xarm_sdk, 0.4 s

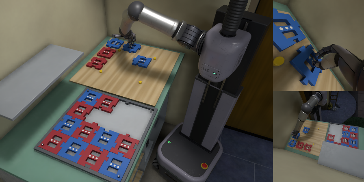R -48 -625 868, -14 2 -99, -92 -37 12, 18, tips 12 30 104, 18 60 105, 4 61 105, -8 34 54. Base. Camera 926 250 1655, -55 -47 -69, -65 76 0
arm.set_servo_cartesian([-48.1, -625.2, 867.6, 173.1, 4.0, -68.3])
arm.set_gripper_position(187)
arm.move_thumb(12.4, 30.4, 104.3)
arm.move_index(18.0, 60.4, 105.2)
arm.move_middle(3.6, 61.0, 105.4)
arm.move_ring(-8.5, 34.1, 54.0)
base.move(0.0, 0.0, 0.0)

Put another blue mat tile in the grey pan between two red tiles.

arm.set_servo_cartesian([-47.9, -624.1, 863.7, 173.1, 3.8, -68.6])
arm.set_gripper_position(191)
arm.move_thumb(12.2, 30.5, 104.2)
arm.move_index(18.0, 60.5, 105.1)
arm.move_middle(3.6, 60.7, 105.3)
arm.move_ring(-8.5, 34.1, 53.4)
base.move(0.2, 0.0, 0.0)
